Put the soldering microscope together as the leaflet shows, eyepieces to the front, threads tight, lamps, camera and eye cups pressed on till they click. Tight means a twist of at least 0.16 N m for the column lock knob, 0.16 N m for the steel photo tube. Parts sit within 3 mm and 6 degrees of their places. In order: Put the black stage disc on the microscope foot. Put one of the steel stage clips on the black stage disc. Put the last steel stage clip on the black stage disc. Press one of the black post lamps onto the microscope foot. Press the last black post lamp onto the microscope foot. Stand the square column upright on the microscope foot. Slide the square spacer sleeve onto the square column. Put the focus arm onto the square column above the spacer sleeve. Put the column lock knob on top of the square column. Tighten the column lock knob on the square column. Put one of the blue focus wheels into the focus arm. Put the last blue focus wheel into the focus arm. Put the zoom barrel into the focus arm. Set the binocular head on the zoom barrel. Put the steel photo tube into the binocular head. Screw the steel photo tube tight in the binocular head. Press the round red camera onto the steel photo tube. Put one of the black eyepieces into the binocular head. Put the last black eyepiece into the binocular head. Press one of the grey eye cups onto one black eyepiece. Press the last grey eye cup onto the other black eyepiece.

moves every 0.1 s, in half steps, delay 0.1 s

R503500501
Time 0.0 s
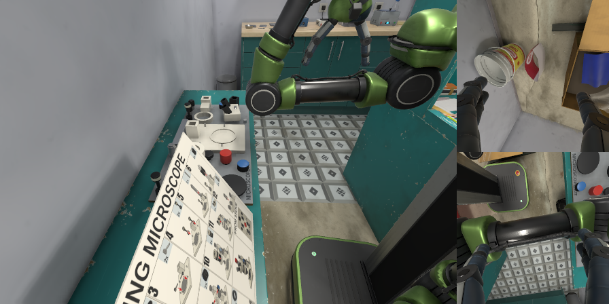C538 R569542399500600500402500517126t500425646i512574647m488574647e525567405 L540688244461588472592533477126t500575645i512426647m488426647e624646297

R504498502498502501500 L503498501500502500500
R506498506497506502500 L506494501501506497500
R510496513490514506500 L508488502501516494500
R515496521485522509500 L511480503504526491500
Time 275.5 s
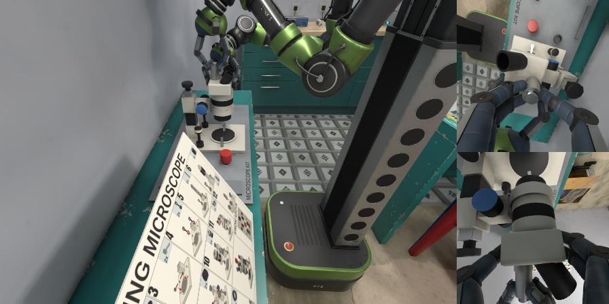C538 R493567432494557418600502493065t500459644i512541646m488541646e599550473 L487552426500600500401500489016t500517645i512483647m488485646e560545384

hold
L504494498
hold
hold
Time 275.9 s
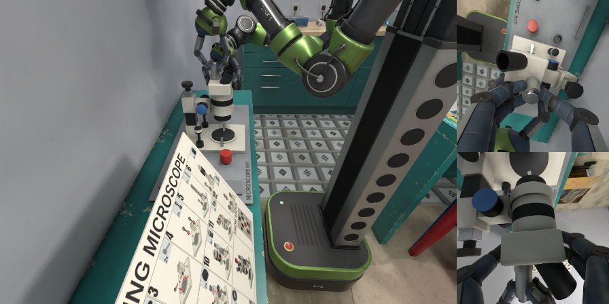C538 R493567432494557418600502493065t500459644i512541646m488541646e599550473 L488552426500600500401500489016t500517645i512483647m488485646e560545384

Rt500534493m500473494
L502494499500504500500
L502494499500526500500
L502494499500548500500
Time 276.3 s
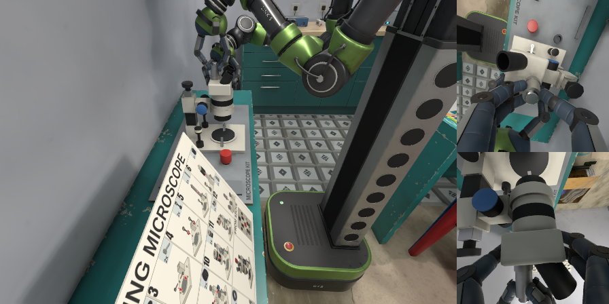C538 R493567432494557418600502493065t500459645i512541646m488541646e599550473 L488552426500600500401500490016t500517645i512483647m488485646e560545383

L502494499501566502500
L502494499501572502500
L502494499501554502500
L502494499501532502500
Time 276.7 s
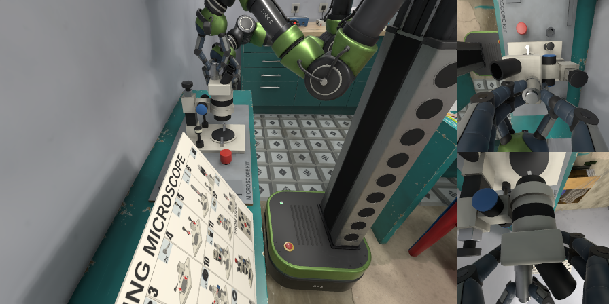C538 R493567432493557418600502493066t500459645i512541646m488541646e599550473 L488552426500600500403500523016t500517645i512483647m488485646e561546381

hold
hold
hold
hold
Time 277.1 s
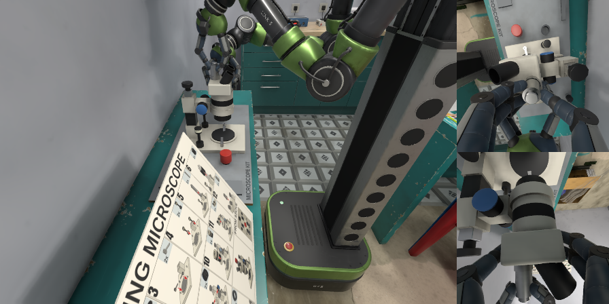C538 R493567432493557418600502493066t500459645i512541646m488541646e599550473 L488552426500600500405500532016t500517645i512483647m488485646e562546380

hold
Lt500487495i500512496m500509497
Lt500495499i500504499m500503499
Lt500501500i500499500m500499500
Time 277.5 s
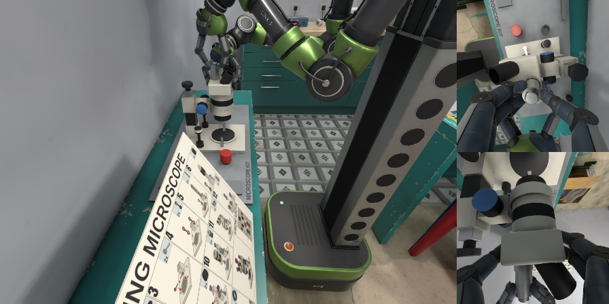C538 R493567432493557418600502493066t500459645i512541646m488541646e599550473 L488552426500600500405500532016t500518645i512483647m488485646e562546380

Lt500502500i500498500m500498500
Lt500503500i500497500m500497500
Lt500504499i500496499m500497499
Lt500506500i500494499m500493500
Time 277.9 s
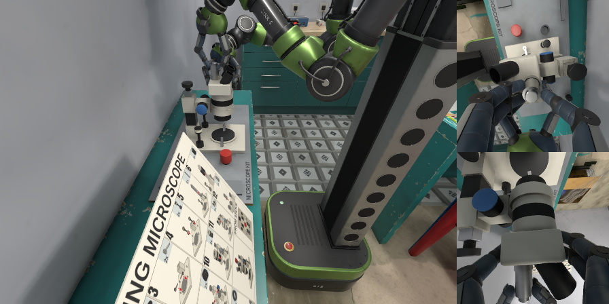C538 R493567432493557418600502493066t500458645i512541646m488541646e599550473 L488551427499600500405500532022t500520645i512480647m488481647e561546380

Lt500504500m500494500
Li500497500
Lt500501500
hold
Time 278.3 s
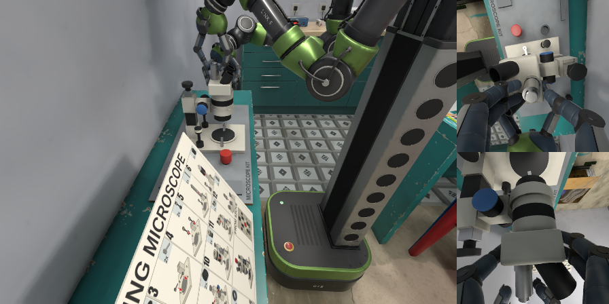C538 R493567432493557418600502493066t500458645i512541646m488541646e599550473 L488551427500600500405500532032t500525645i512475646m488476646e561546380

hold
L501500497500494500500
L501500497500464500500
L504500498500430500500
